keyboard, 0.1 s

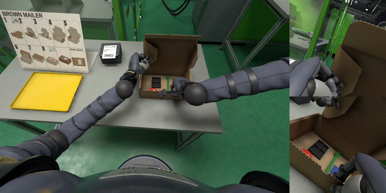R 143 523 342, 0 99 10, -2 -10 99, 0, tips 16 38 123, 23 50 125, 6 49 124, -10 43 56, -22 42 51. L 25 434 478, 73 39 56, 45 34 -83, 0, tips 21 -44 80, 17 -51 125, 6 -44 74, -10 -40 66, -22 -39 60. Camera 1388, 0 85 53, 100 0 0

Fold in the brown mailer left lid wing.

L> d3 w4 k1 q1
